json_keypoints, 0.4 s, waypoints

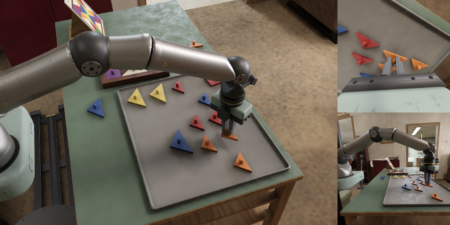R 730 -105 60, 0 0 -100, 51 -86 0, 11. Base. Camera 395 -687 800, 18 68 -71, 95 -29 -5
{"arm": {"points": [729.6, -104.8, 180.1, 721.9, -92.0, 60.1, 737.5, -118.6, 60.2]}, "base": [0.0, 0.0, 0.000]}

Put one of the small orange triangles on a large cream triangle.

{"arm": {"points": [704.2, -56.2, 211.6, 699.6, -47.1, 91.7, 708.6, -64.9, 91.6]}}
